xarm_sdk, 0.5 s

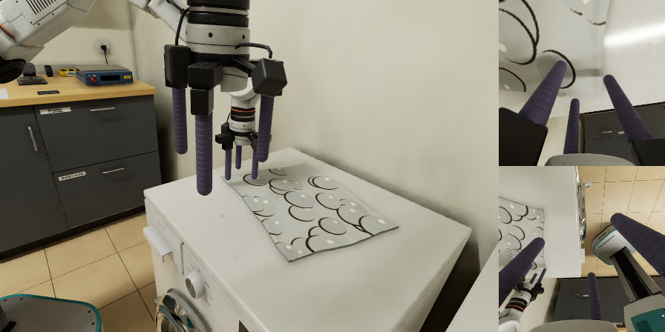R 713 -104 253, 0 0 -100, 0 -100 0, 116. L 706 266 45, 0 0 -100, -70 -71 0, 69. Camera 777 -424 406, -6 90 -44, 99 10 6
right.set_servo_cartesian([712.6, -103.6, 253.0, 179.9, 0.1, 0.0])
right.set_gripper_position(850)
left.set_servo_cartesian([705.9, 265.5, 44.7, -180.0, -0.3, -44.6])
left.set_gripper_position(504)

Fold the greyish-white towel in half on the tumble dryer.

right.set_servo_cartesian([712.5, -103.6, 253.1, 179.9, 0.0, 0.0])
left.set_servo_cartesian([706.4, 265.5, 29.6, -179.9, -0.4, -44.7])
